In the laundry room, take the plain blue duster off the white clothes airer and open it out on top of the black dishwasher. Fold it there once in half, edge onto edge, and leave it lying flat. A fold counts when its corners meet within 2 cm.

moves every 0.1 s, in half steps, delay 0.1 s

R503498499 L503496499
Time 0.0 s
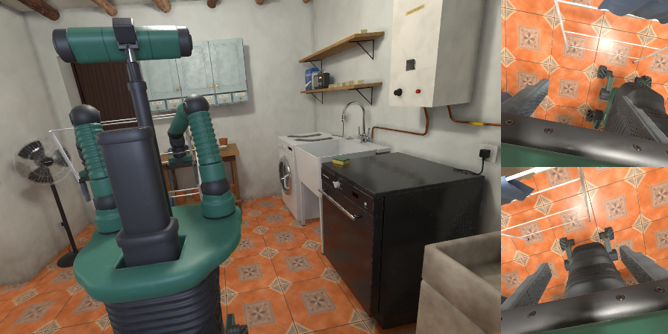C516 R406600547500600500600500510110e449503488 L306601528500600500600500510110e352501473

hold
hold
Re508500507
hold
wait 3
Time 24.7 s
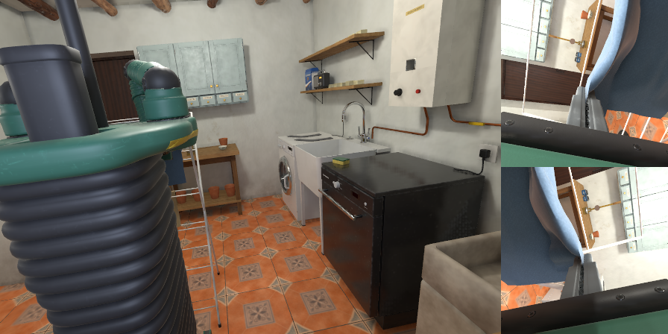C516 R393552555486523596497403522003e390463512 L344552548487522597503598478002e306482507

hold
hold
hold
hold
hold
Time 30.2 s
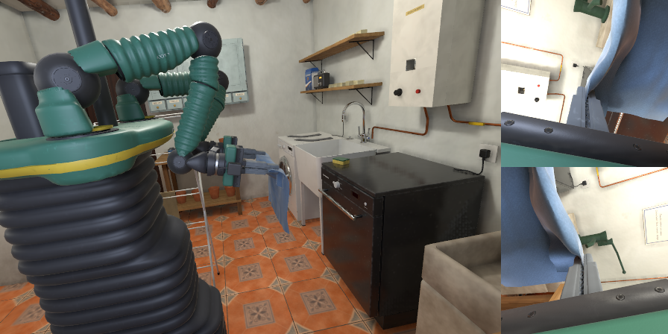C516 R518552422596522514522403503003e479463423 L511552471597522513479598497002e473482510

B537503500
B543503501
B548504501
B553505500
B558505500
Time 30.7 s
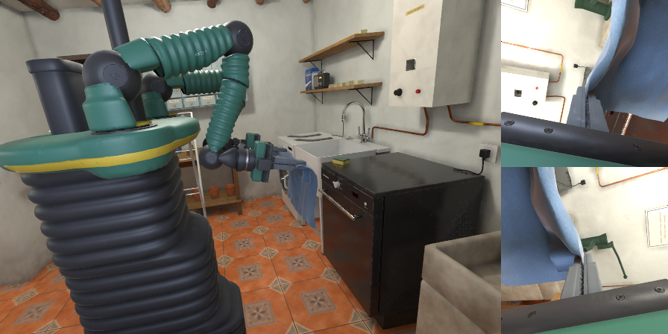C516 R541552427596523514522403503003e503463429 L534552476597522513478598497002e497482516

B562505500
B565505500
B567506500
B568506500
B569506500
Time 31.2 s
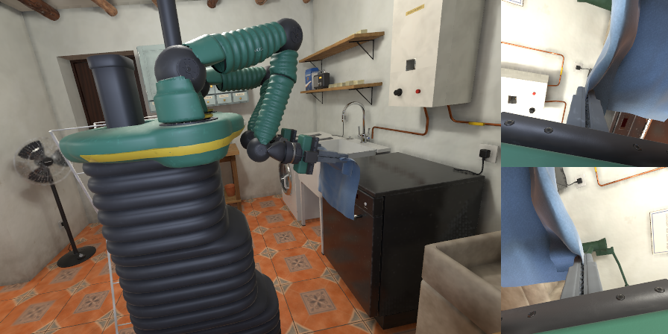C516 R577552436596523514522403503003e539463438 L570552485597522513478598497002e533482524

B570506500
B569506500
B567506500
B564505500
B561505500
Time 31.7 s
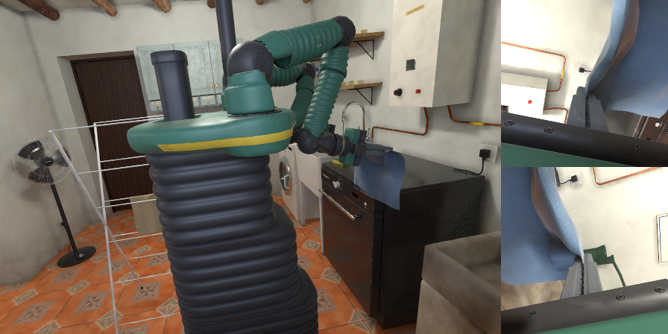C516 R614552445596523514523403503003e576463446 L607553494597522513478598497002e570482533

B557505500
B553505500
B547504500
B541503500
B536503500
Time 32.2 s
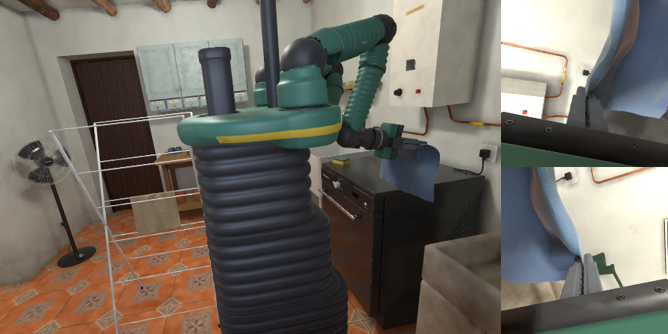C516 R643552451596523514523403503003e604463453 L636553501597522513478598497002e598482540

B529503500
B522502500
B515501500
B507500500
B502502500
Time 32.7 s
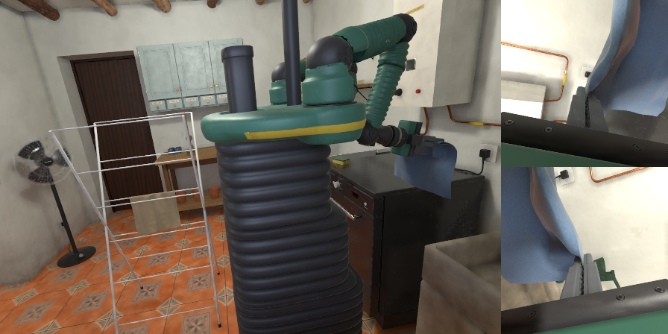C516 R656552454596523514523403503003e614463455 L649553504597522513478598497002e608482542

B502509500
B504517500
B506525500
B508534500
B510541500
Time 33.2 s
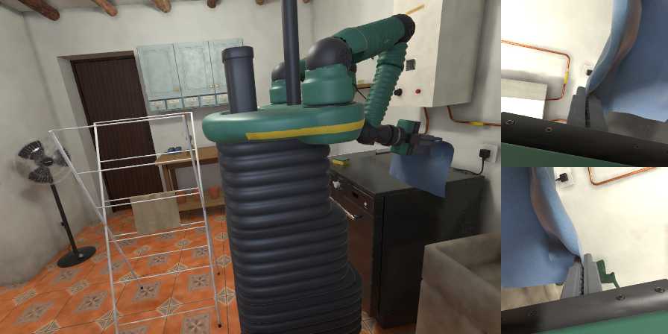C516 R656552459596522514522403503003e615463462 L649552508597522514478598497002e609482549

B512547499
B514552499
B515557500
B516560500
B517563500
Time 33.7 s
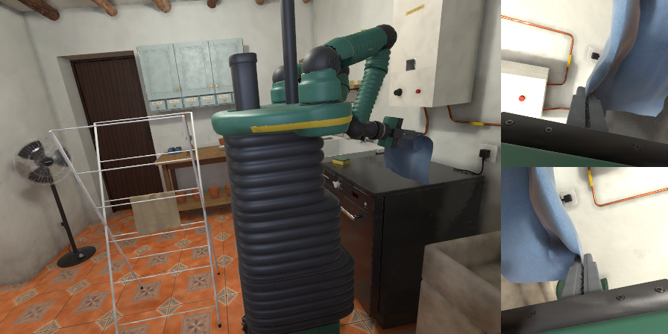C516 R660552492596523514522403503003e619463498 L653552542597522513478598497002e613482584

B517565500
B517566500
B517565500
B517563499
B516560499
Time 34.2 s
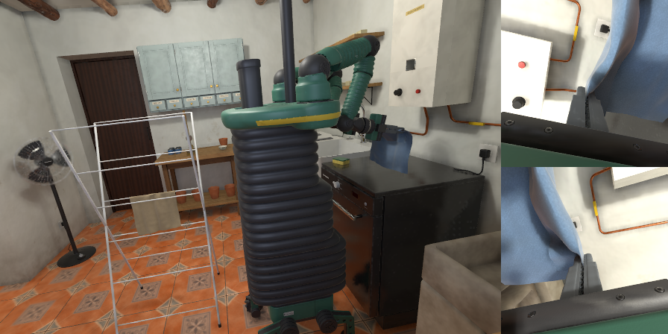C516 R664552530596523514522403503003e623463534 L657552579597522513478598497002e617482621

B515556500
B514552500
B512546500
B510539500
B508532500
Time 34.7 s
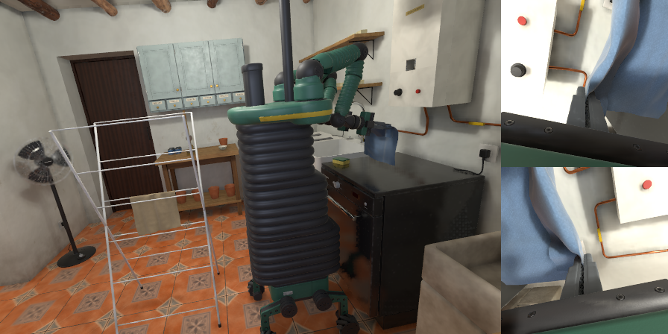C516 R668552560596523514522403504003e626463562 L661553610597522513478598497002e621482649

B506524500
B504516500
B502507500
hold
hold
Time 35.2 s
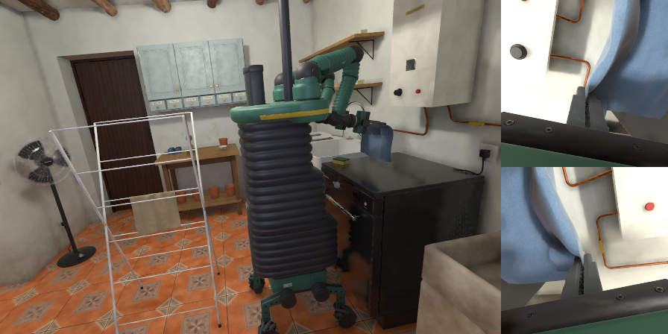C516 R669552570596523514522403503003e628464570 L662552619597522513478598497002e622482657

hold
hold
hold
hold
hold
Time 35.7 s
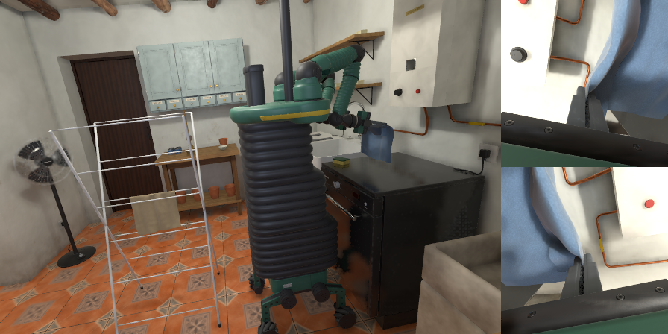C516 R669552569596523514522403503003e627463570 L662552618597522513478598497002e621482657

hold
hold
hold
R499498496
hold
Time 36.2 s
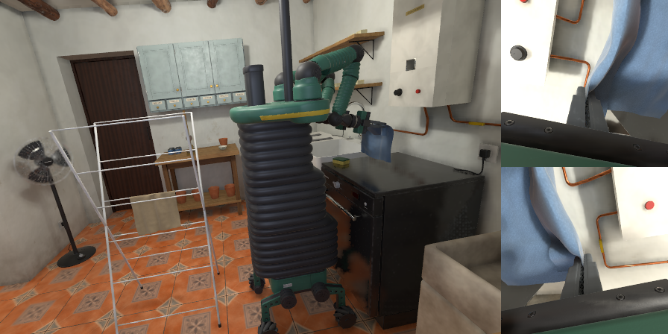C516 R669552569596523514522403503003e627463570 L662552618597522513478598497002e622482657

hold
hold
hold
hold
hold
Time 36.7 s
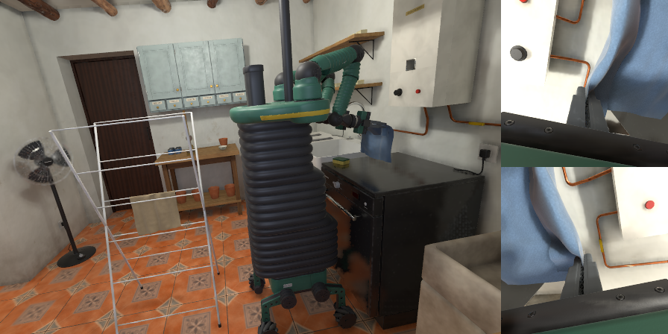C516 R669552569596523514522403503003e627463570 L662552618597522513478598497002e622482657

R512502500500500502500e493490509 L512502500500500502500
R530508502499502506500e486482512 L530508502499500506500
R554514506499504510500e490472501 L553514510498500512500
R574520509500506514500 L573520513498500516500
R587526511499506518500 L585526514497500518500
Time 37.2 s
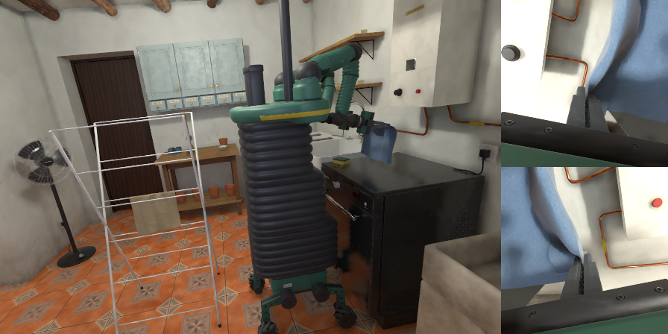C516 R677555570596527512527404503003e626459570 L670555620595527513473596496002e620477659

R596528510497506520500 L591528515497500520500e490472513
R598528510497506520500 L595528516497500520500e492478511
R592528509499506520500 L591528515497500520500e498484500
R576530507499506520500 L575530513497500520500e501490496
R554534506499504520500 L551534509497500520500
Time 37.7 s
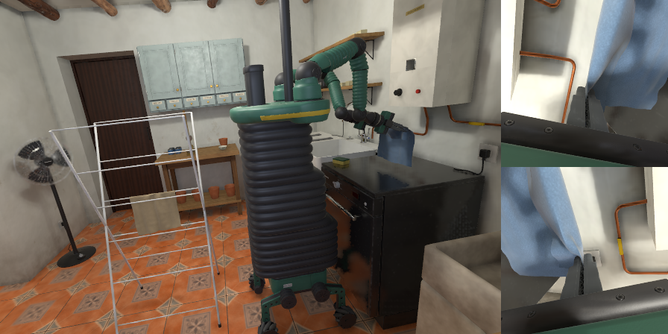C516 R703563574590542506542409503003e628458565 L695564625589543514458590493002e619472660

R514538498499502518500 L514538502497502518500
R477542493500502516500 L476542497498500516500
R445544488500502516500e509510491 L445542492498500516500
R427542487499500518500 L427540489497500518500e497510510
R419540486499500518500 L419540488497500518500
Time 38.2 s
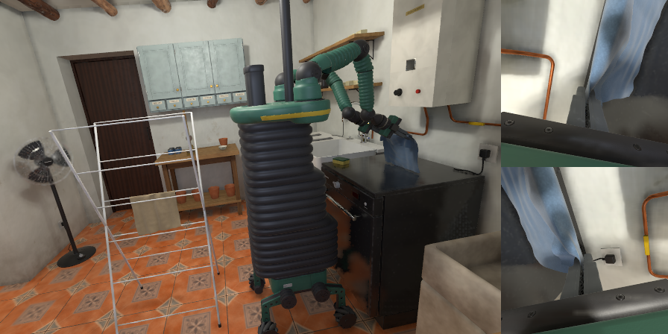C516 R701575573583556504556417502003e630460563 L693575624582556512444583491002e620474660

R417542486499500520500 L417544488497500520500
R417552484499498524500 L417552488498500526500e502508498
R417564484498498530500 L417562486498500530500e502516500
R419572484497496532500 L419572486495500532500e502522500
R419578484497496534500 L419578486495500534500e502528498
